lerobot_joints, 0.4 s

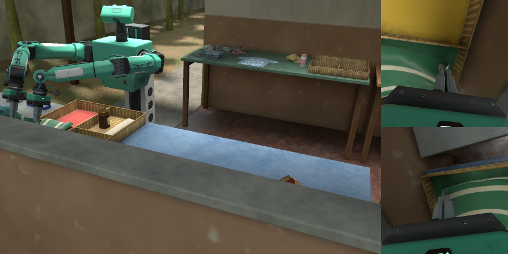R joints 100 25 -102 71 87 -71 -45, 789 -154 177, 34 1 -94, -94 -4 -34, 4. L joints 101 7 -104 61 89 -73 -32, 783 3 177, 34 1 -94, 94 4 34, 4. Torso joints 556. Base. Camera 1942 1386 903, -82 -39 -41, -44 90 2
{"right_j1.pos": 100.5, "right_j2.pos": 25.0, "right_j3.pos": -102.3, "right_j4.pos": 71.0, "right_j5.pos": 87.2, "right_j6.pos": -71.1, "right_j7.pos": -45.1, "right_grip.pos": 3, "left_j1.pos": 101.0, "left_j2.pos": 6.9, "left_j3.pos": -104.1, "left_j4.pos": 60.9, "left_j5.pos": 88.7, "left_j6.pos": -72.8, "left_j7.pos": -32.0, "left_grip.pos": 4, "t1.pos": 555.7, "forward.pos": 0.0, "left.pos": 0.0, "turn_left.pos": 0.0}

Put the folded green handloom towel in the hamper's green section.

{"right_j1.pos": 96.9, "right_j2.pos": 23.0, "right_j3.pos": -102.4, "right_j4.pos": 66.4, "right_j5.pos": 83.8, "right_j6.pos": -66.7, "right_j7.pos": -46.3, "right_grip.pos": 3, "left_j1.pos": 97.9, "left_j2.pos": 5.0, "left_j3.pos": -105.8, "left_j4.pos": 55.9, "left_j5.pos": 86.1, "left_j6.pos": -68.3, "left_j7.pos": -33.6, "left_grip.pos": 4, "t1.pos": 558.9, "forward.pos": 0.1, "left.pos": -0.3, "turn_left.pos": 0.0}
